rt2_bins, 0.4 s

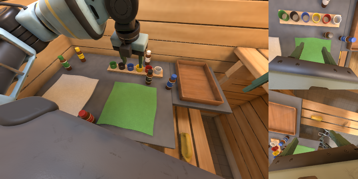R 400 -255 1022, 0 0 -100, -82 -57 0, 110. L 502 139 972, 23 0 -97, 0 -100 0, 62. Base. Head 20 54. Camera 208 25 1216, 55 20 -81, 34 -94 0

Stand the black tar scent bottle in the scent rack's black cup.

0 128 128 128 128 128 128 0 160 84 103 128 109 129 111 128 128 128 128 128
